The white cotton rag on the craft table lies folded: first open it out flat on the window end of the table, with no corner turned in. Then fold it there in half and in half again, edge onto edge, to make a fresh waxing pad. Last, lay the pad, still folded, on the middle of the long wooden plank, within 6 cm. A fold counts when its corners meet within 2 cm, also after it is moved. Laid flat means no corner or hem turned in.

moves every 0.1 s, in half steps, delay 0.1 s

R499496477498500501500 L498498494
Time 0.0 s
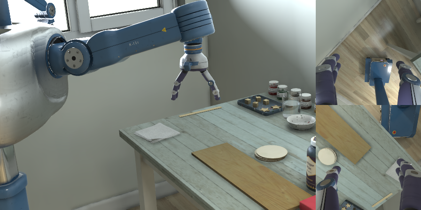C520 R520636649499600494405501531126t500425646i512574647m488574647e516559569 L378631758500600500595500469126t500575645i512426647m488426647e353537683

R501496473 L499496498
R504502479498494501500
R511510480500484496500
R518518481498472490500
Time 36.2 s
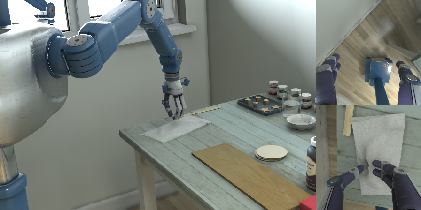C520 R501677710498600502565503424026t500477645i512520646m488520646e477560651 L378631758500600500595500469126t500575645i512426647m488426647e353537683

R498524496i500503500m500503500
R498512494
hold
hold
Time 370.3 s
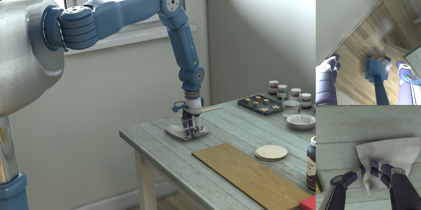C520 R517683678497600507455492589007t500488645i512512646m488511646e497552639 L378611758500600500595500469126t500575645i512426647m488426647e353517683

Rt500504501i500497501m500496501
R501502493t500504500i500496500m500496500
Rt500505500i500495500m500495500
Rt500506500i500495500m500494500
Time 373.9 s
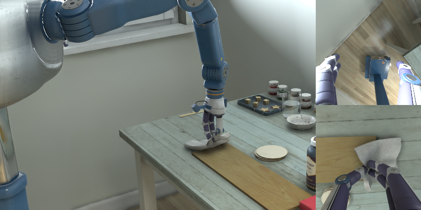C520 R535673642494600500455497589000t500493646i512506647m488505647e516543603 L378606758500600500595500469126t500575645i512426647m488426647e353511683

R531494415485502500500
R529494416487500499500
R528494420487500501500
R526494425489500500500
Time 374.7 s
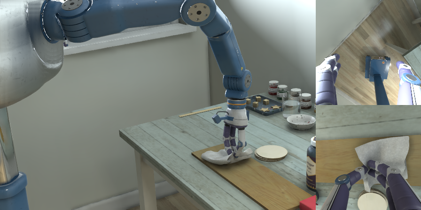C520 R548675613492599486455509589000t500493646i512506647m488505647e520550584 L378606758500600500595500469126t500575645i512426647m488426647e353511683

R519494437494500501500
R515496445
R512494453496500500500
R508492464
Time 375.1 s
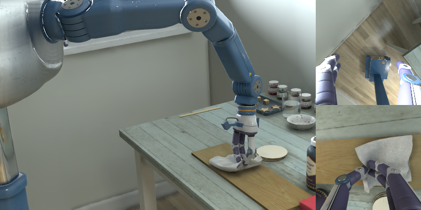C520 R554677601491598482456512589000t500493646i512506647m488505647e520553580 L378606758500600500595500469126t500575645i512426647m488426647e353511683

R505492467
R504494470499500498500
R504494470
R505494472
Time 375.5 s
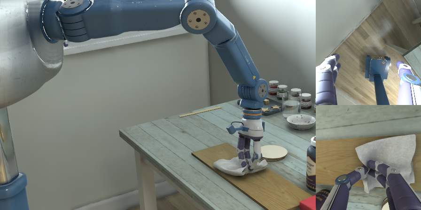C520 R556678596491598481456513589000t500493646i512506647m488505647e520554580 L378606758500600500595500469126t500575645i512426647m488426647e353511683

R505494472
R500492480
hold
hold
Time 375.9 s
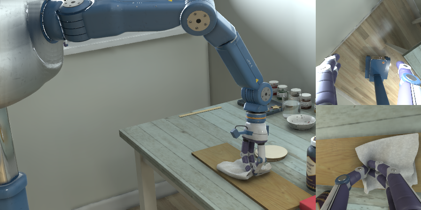C520 R559679592491598481456514589000t500493646i512506647m488505647e520556580 L378606758500600500595500469126t500575645i512426647m488426647e353511683

hold
hold
hold
R492486492
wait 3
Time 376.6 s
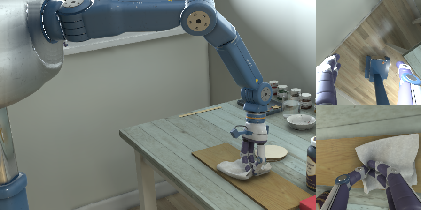C520 R559679592492598481456514589000t500493646i512506647m488505647e520556579 L378606758500600500595500469126t500575645i512426647m488426647e353511683

R493490494t500513494m500490496
R493492494t500505497i500498498m500498498
R495490489t500489499i500511499m500512499
R497488484t500479500i500520500m500521500
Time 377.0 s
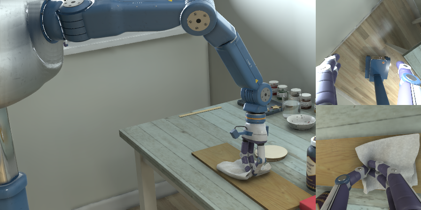C520 R559680592492598481456514589000t500493646i512507647m488506647e520556580 L378606758500600500595500469126t500575645i512426647m488426647e353511683

R499488483t500477500i500521500m500522500
R499486483t500486500i500514500m500514500
Ri500506500m500508500
R496484491498500501500m500505500
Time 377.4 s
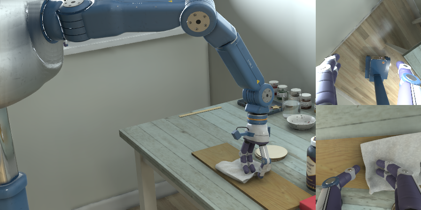C520 R559680589491598481456514589038t500471646i512527646m488526646e520556579 L378606758500600500595500469126t500575645i512426647m488426647e353511683

R494474496495502504500
R492460501493502509500m500501500
R487454515492502512500m500499500
R480456528495502513500
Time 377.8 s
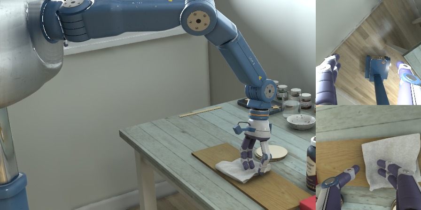C520 R559676590487597478456514589041t500471646i512528647m488529646e520555580 L378606758500600500595500469126t500575645i512426647m488426647e353511683

R474466546498502512500
R469474555503502507500
R470480552505500507500
R476480541504500505500
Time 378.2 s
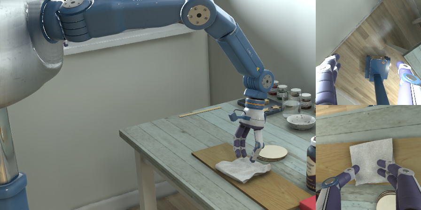C520 R555671602480595478456511589040t500471646i512528647m488528646e520553586 L378606758500600500595500469126t500575645i512426647m488426647e353511683

R484484518502502504500
hold
hold
hold
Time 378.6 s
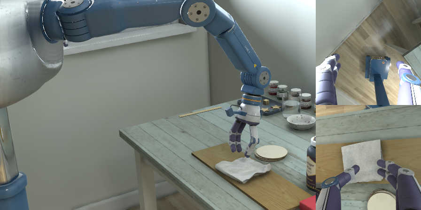C520 R553670607477595479456509589040t500471646i512528647m488528646e519552590 L378606758500600500595500469126t500575645i512426647m488426647e353511683

hold
hold
R496490491
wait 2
R507494491504502494500t500494500i500506500m500506500
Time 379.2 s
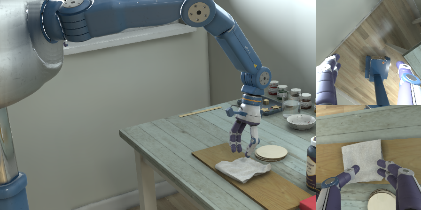C520 R553670607477595479456509589040t500471646i512528647m488528646e519552590 L378606758500600500595500469126t500575645i512426647m488426647e353511683

R519500488510504487500t500482500i500518500m500517500
R529502485514506483500t500471500i500529500m500529500
R535504485515506480500t500465500i500536500m500536500
R531504486514506481500t500473500i500526500m500526501
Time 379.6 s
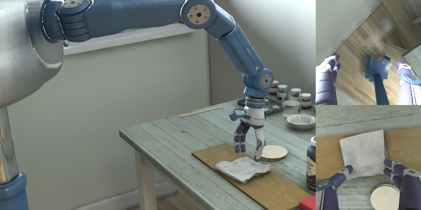C520 R557672607484598486458506591072t500455646i512543647m488544647e520552586 L378606758500600500595500469126t500575645i512426647m488426647e353511683

R523500488511504484500t500484499i500516499m500514500
R509494492507502491500t500493499i500509499m500508499
Rt500495499
Rt500497500
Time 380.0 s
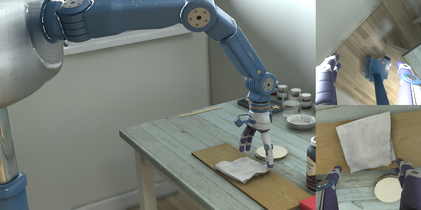C520 R564675606494600494461503592126t500428646i512572647m488571647e520554583 L378606758500600500595500469126t500575645i512426647m488426647e353511683

Rt500499500
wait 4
R492488491
hold
hold
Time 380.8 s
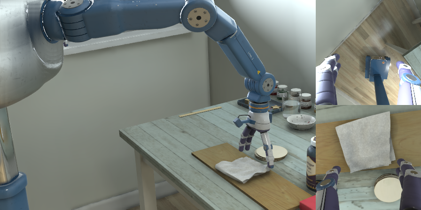C520 R564675606494600495462503592126t500425646i512574647m488574647e520554582 L378606758500600500595500469126t500575645i512426647m488426647e353511683

hold
R492496491503500497500
R492506491505500491500
R492510491506500489500
R493508490504500489500
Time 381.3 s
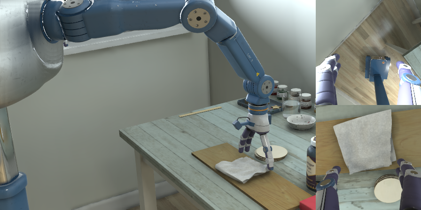C520 R564677606497600497462502592126t500425646i512574647m488574647e520554582 L378606758500600500595500469126t500575645i512426647m488426647e353511683

R492500491504500494500
R492492492
hold
hold
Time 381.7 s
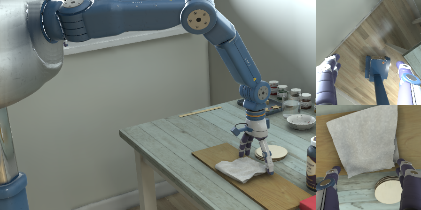C520 R564680606501600499462501592126t500425646i512574647m488574647e520555581 L378606758500600500595500469126t500575645i512426647m488426647e353511683

hold
R492490492
R492492492
R495492493
R495492493
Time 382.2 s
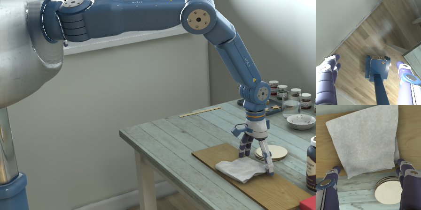C520 R564680606501600500461501592126t500425646i512574647m488574647e520555582 L378606758500600500595500469126t500575645i512426647m488426647e353511683

R493492494
R492492492
R492492492
hold
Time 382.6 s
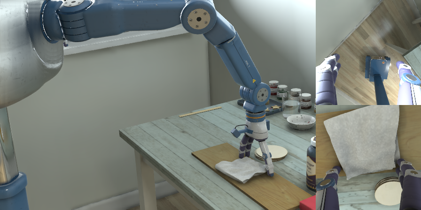C520 R564681606501600500462501592126t500425646i512574647m488574647e520555584 L378606758500600500595500469126t500575645i512426647m488426647e353511683

R495492493
hold
Ri500499500
hold
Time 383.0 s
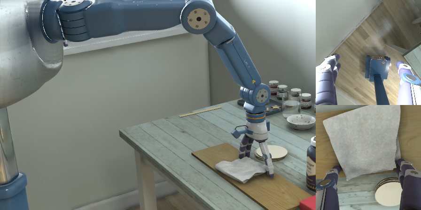C520 R564682606501600500461501592126t500425646i512575646m488574647e520556585 L378606758500600500595500469126t500575645i512426647m488426647e353511683

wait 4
Ri500498501
R493488494t500502500m500499500
R493488499497500497500t500505502i500495502m500496502
R492490501496500495500t500502500i500499500m500499500
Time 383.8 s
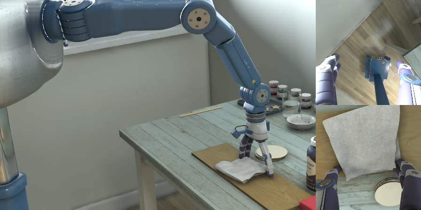C520 R564681606501600500462501592126t500426646i512574646m488573647e520556584 L378606758500600500595500469126t500575645i512426647m488426647e353511683

Rt500504501i500495501m500496501
Rt500499499i500498500m500500499
Rt500501500i500497501m500499500
Rt500506501i500493502m500496501
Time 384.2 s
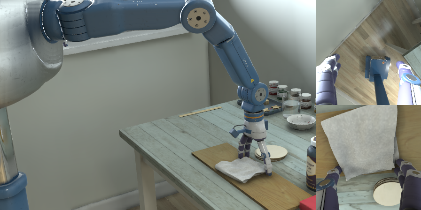C520 R563681607503600499461502592125t500429646i512572646m488570647e520555585 L378606758500600500595500469126t500575645i512426647m488426647e353511683

Rt500512503i500489503m500492502
R496490495m500492502
R495490498t500507501m500493501
R495492498t500504500i500491502
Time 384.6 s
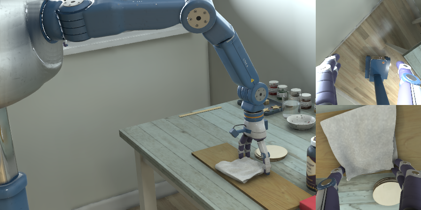C520 R563681607502600499461502592110t500440649i512568647m488564649e520555585 L378606758500600500595500469126t500575645i512426647m488426647e353511683

Rt500503500m500496501
Rt500503499i500492501m500496500
Rt500503499i500492501m500496500
Rt500500499i500494501m500497500
Rt500499499i500495500m500498499
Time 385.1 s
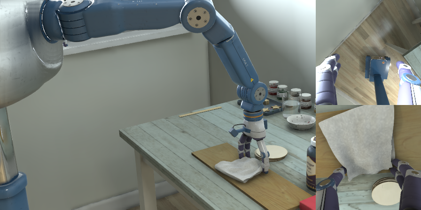C520 R563681608502600499461502592100t500444648i512563648m488560648e520555585 L378606758500600500595500469126t500575645i512426647m488426647e353511683

Rt500498499i500496500
Rt500497499i500497500m500500499
Rt500495499i500497500m500499500
Rt500493499m500499500
hold
Rt500495499
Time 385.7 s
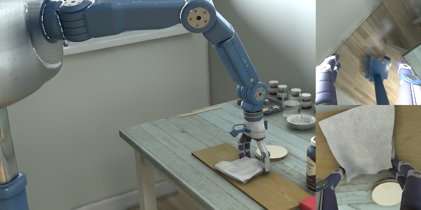C520 R563681608503600499461502592105t500439646i512562647m488560647e520555585 L378606758500600500595500469126t500575645i512426647m488426647e353511683

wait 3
Rt500501500
hold
hold
Rt500502500
Rt500502500
Rt500502500
Rt500502500
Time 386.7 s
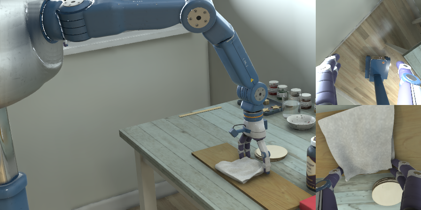C520 R563681608503600499461502592107t500438646i512562647m488560647e520555585 L378606758500600500595500469126t500575645i512426647m488426647e353511683

Rt500502500
Rt500502500
Rt500502500
Rt500502500
Rt500502500
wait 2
R496494491502500504500
R497496493505500507500
R498494494504500505500
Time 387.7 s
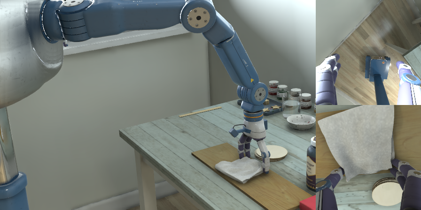C520 R563681608501600500461501592103t500441646i512562647m488560647e520555586 L378606758500600500595500469126t500575645i512426647m488426647e353511683

R496492495503500501500
R497490493505500507500
R500488489509498516500
R500486489509496525500i500499500
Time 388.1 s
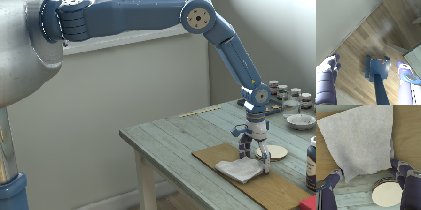C520 R563682608499600502462498592103t500440645i512560647m488559647e520556587 L378606758500600500595500469126t500575645i512426647m488426647e353511683

R497486493510494528500
R496490500509494520500
hold
hold
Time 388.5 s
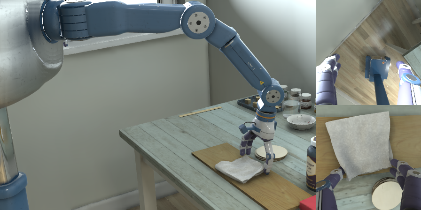C520 R563680607481598507460486591102t500440645i512559647m488559647e519563592 L378606758500600500595500469126t500575645i512426647m488426647e353511683

Rt500502500
Rt500502500
hold
Rt500501500
R498494494500500500500
hold
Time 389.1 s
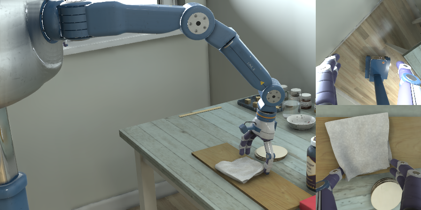C520 R563680607480598507460486590103t500439645i512559647m488559647e519563593 L378606758500600500595500469126t500575645i512426647m488426647e353511683

hold
hold
hold
R499492494497500499500
R500488491494500496500
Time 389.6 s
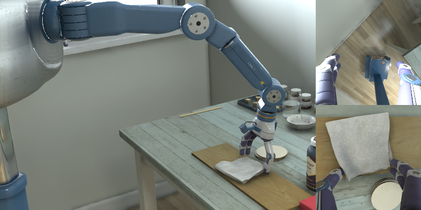C520 R563680607480598506460486590102t500440645i512559647m488559647e519563593 L378606758500600500595500469126t500575645i512426647m488426647e353511683

R498486490493500494500
R497484493492502497500
R493486499495502498500
R490490507497500497500
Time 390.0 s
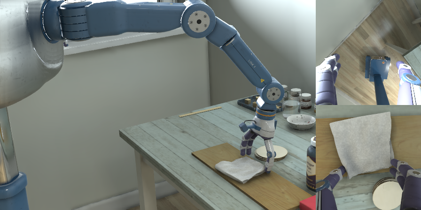C520 R564679606482598502460491591102t500440645i512559647m488559647e519561592 L378606758500600500595500469126t500575645i512426647m488426647e353511683

R489492509
R490494507500500500500
R491496504503500501500
R494496501503500501500
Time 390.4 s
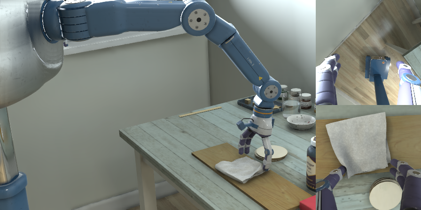C520 R563679609483599500459493591102t500440645i512559647m488559647e519560593 L378606758500600500595500469126t500575645i512426647m488426647e353511683

R495494498503500501500
R495494493
hold
hold
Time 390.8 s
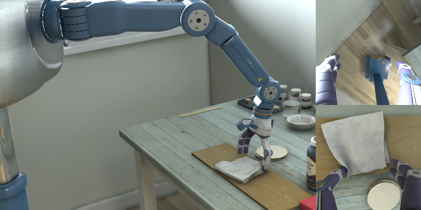C520 R562679610482598502459491591102t500440645i512559647m488559647e519560594 L378606758500600500595500469126t500575645i512426647m488426647e353511683

hold
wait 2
R498494494503500501500
R498494494505500502500
R495494493505500502500
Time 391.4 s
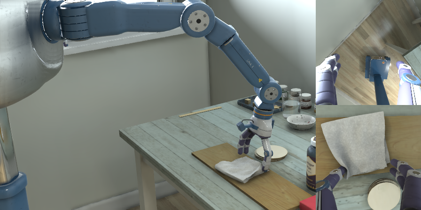C520 R562679610482598504459489591102t500440645i512559647m488559647e519561594 L378606758500600500595500469126t500575645i512426647m488426647e353511683

R495496493504502500500
R497496493504502500500
R496492495500500500500
R496492495500500500500
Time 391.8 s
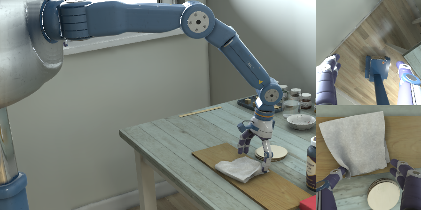C520 R562680610481598507460486590102t500440645i512559647m488559647e519562594 L378606758500600500595500469126t500575645i512426647m488426647e353511683

hold
hold
hold
hold
R498494494503500501500i500497500m500498500
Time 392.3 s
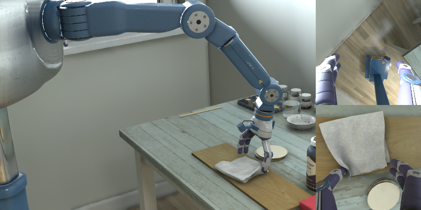C520 R562680610481598506460486590102t500440645i512559647m488559647e519562593 L378606758500600500595500469126t500575645i512426647m488426647e353511683

Ri500491501m500491501
R496494495500500500500
Ri500491501m500491501
Ri500491501m500491501
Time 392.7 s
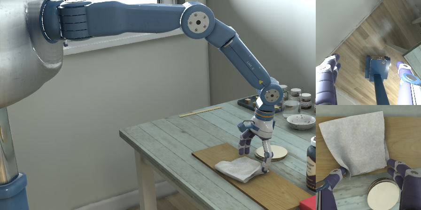C520 R562679610480598507460485590096t500440645i512553648m488553648e519562594 L378606758500600500595500469126t500575645i512426647m488426647e353511683

Rt500501500i500491500m500491500
Ri500492500m500493500
Ri500494500m500495500
Ri500495499m500496499
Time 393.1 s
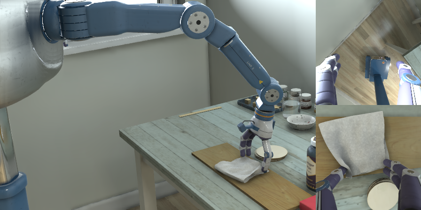C520 R562680610480598507460485590084t500441645i512542648m488543649e519562594 L378606758500600500595500469126t500575645i512426647m488426647e353511683

hold
Rm500497499
Ri500498499m500497499
Rm500497499
R495496493497496499500
R493500494495492498500
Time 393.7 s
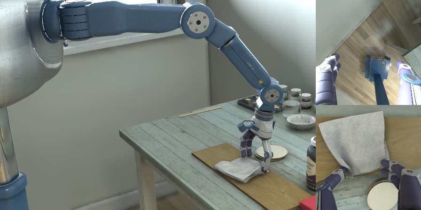C520 R562680610480598507460485590079t500441645i512536647m488537647e519562594 L378606758500600500595500469126t500575645i512426647m488426647e353511683

R492500497492494497500
R494500496492498497500t500499500
R496500495497500497500
hold
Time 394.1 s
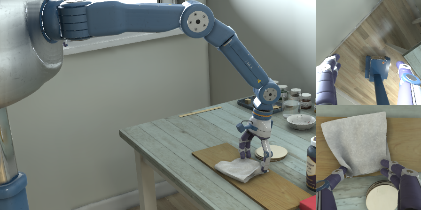C520 R561681610482598501456491589078t500441644i512536647m488536647e518562596 L378606758500600500595500469126t500575645i512426647m488426647e353511683

hold
R495498493498498496500
R495498493496496495500
R495498493496498495500
